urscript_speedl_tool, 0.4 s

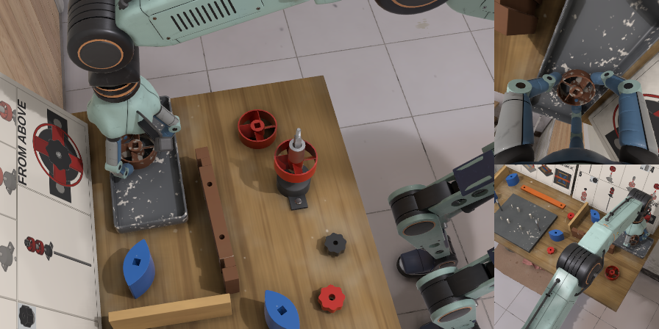R -170 805 507, 0 100 0, -98 0 -19, 52, tips 0 -34 146, 28 16 146, -31 17 146. Base. Camera 1684, -1 86 51, 100 1 0

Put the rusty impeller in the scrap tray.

speedl(in_tool([0.000, -0.001, 0.000, 0.00, 0.00, 0.00]), a=5)
rq_move(146)
set_thumb([0.001, -0.035, 0.007])
set_index([0.035, 0.020, 0.009])
set_middle([-0.043, 0.028, 0.012])
set_base([0.000, 0.000, 0.000])
